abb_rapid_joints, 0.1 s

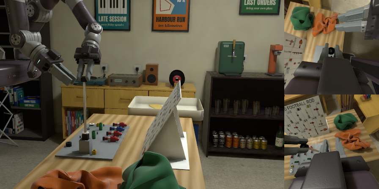R joints 5 0 37 135 0 -44 0, 431 -224 316, 79 -8 -61, -10 -100 0, 26. L joints -24 37 4 100 -115 -40 62, 449 -128 316, 1 -65 -76, -100 -1 0, 22. Torso joints 848. Base. Camera 797 -1168 466, -12 97 -20, 99 12 2
T_ROB_R: MoveAbsJ [5.1,-0.5,37.2,135.1,0.5,-44.3,-0.2], vmax, fine, tool0;
T_ROB_R: g_MoveTo 25.9;
T_ROB_L: MoveAbsJ [-24.0,37.0,3.8,100.2,-114.7,-40.3,62.1], vmax, fine, tool0;
T_ROB_L: g_MoveTo 21.7;
Set_torso [847.6];
Set_base [0.0,0.0,0.0];

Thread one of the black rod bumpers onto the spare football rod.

T_ROB_L: MoveAbsJ [-24.0,37.8,4.3,99.8,-113.6,-39.9,60.7], vmax, fine, tool0;
T_ROB_L: g_MoveTo 15.7;
Set_base [0.1,-0.1,0.0];
